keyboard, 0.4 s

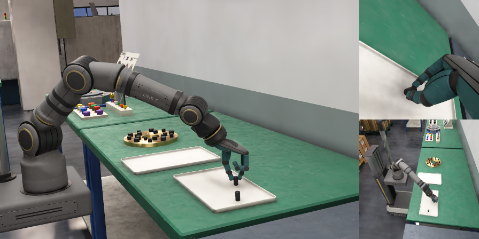R 129 411 1207, 0 100 0, 100 0 6, 2, tips 13 28 105, 13 48 106, 5 37 62. Base. Camera 441, -1 20 98, 100 5 0

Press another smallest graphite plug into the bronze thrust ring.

> a2 r27 w11 i1 q1 x2 thumb 0 2 0 index 0 -2 0 middle 0 0 -2
